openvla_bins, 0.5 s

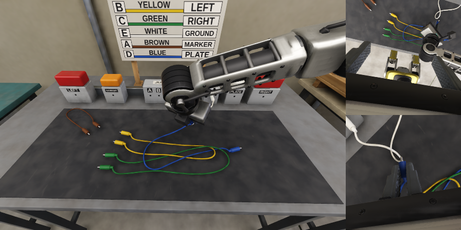R 66 13 461, 27 34 90, 85 35 -39, 12. L -106 -242 196, 0 73 68, 100 0 0, 110. Base. Head 0 43. Camera 386, 0 -73 -68

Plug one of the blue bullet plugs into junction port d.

102 110 150 127 77 81 0 128 128 128 128 128 128 255 128 128 128 128 128
